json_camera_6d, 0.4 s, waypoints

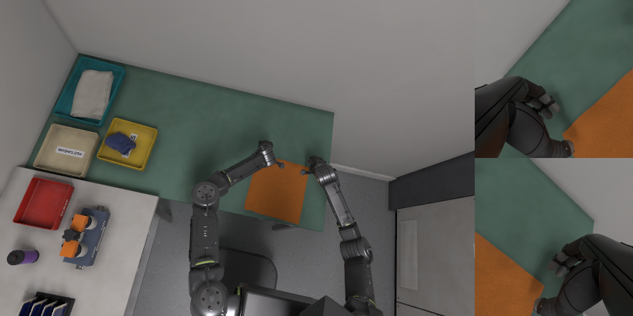R 330 43 1240, -13 36 92, 26 -89 38, 38, tips 12 14 105, 18 65 105, 3 65 105, -11 65 102, -23 67 92. L 126 -19 1236, -14 38 92, -29 87 -40, 38, tips 12 -14 104, 17 -65 105, 3 -64 105, -11 -66 103, -23 -67 92. Base. Camera 1213, 11 -30 -95
{"right": {"position": [0.330, 0.043, 1.240], "rotation": [-0.957, -0.291, -0.021, 0.261, -0.887, 0.382], "gripper": 0.038, "thumb": [0.012, 0.014, 0.105], "index": [0.018, 0.065, 0.105], "middle": [0.003, 0.065, 0.105], "ring": [-0.011, 0.065, 0.102], "little": [-0.023, 0.067, 0.092]}, "left": {"position": [0.126, -0.019, 1.236], "rotation": [0.947, 0.320, 0.008, -0.291, 0.869, -0.401], "gripper": 0.038, "thumb": [0.012, -0.014, 0.104], "index": [0.017, -0.065, 0.105], "middle": [0.003, -0.064, 0.105], "ring": [-0.011, -0.066, 0.103], "little": [-0.023, -0.067, 0.092]}, "base": [0.000, 0.000, 0.000]}

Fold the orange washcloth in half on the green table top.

{"right": {"position": [0.330, 0.037, 1.243], "rotation": [-0.958, -0.288, -0.022, 0.255, -0.881, 0.399], "gripper": 0.038, "thumb": [0.012, 0.014, 0.105], "index": [0.018, 0.065, 0.105], "middle": [0.003, 0.065, 0.105], "ring": [-0.011, 0.065, 0.102], "little": [-0.023, 0.067, 0.092]}, "left": {"position": [0.129, -0.021, 1.240], "rotation": [0.955, 0.295, 0.018, -0.263, 0.879, -0.398], "gripper": 0.038, "thumb": [0.012, -0.014, 0.104], "index": [0.017, -0.064, 0.105], "middle": [0.003, -0.064, 0.105], "ring": [-0.011, -0.066, 0.103], "little": [-0.023, -0.068, 0.092]}, "base": [0.000, 0.000, 0.000]}
